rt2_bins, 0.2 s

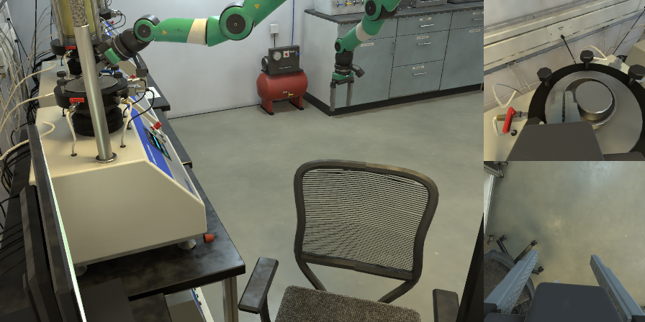R 361 -253 988, 0 0 -100, 0 -100 0, 80. L 425 716 1280, 53 63 -57, 77 -64 0, 1. Base. Camera -853 1049 1653, 74 -49 -46, -57 -82 -3

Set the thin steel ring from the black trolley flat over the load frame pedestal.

0 128 128 128 128 128 128 0 128 128 126 128 128 128 254 128 128 128
